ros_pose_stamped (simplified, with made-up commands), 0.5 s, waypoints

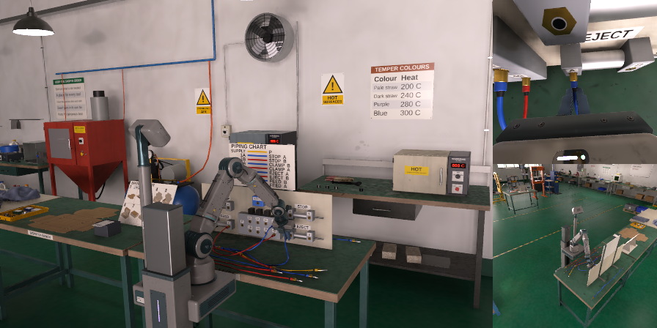R 617 -182 883, 49 1 -87, 1 -100 0, 8. Base. Camera -1316 -1062 1625, 85 50 -16, 50 -87 -3
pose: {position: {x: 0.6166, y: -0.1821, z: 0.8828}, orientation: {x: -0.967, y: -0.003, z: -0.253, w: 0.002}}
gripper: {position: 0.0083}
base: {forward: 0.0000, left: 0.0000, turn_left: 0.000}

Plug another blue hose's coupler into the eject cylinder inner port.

pose: {position: {x: 0.6280, y: -0.1799, z: 0.8837}, orientation: {x: -0.966, y: -0.002, z: -0.259, w: 0.001}}
gripper: {position: 0.0058}
